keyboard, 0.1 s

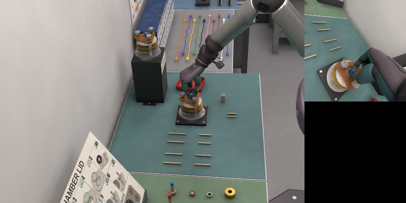R 73 1063 1455, -2 100 -1, -94 -2 -35, 0, tips 16 37 124, 16 54 124, 6 45 63, -11 43 56, -22 42 51. Base. Camera 1180, -5 60 80, 100 8 0

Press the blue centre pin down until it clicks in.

> f1
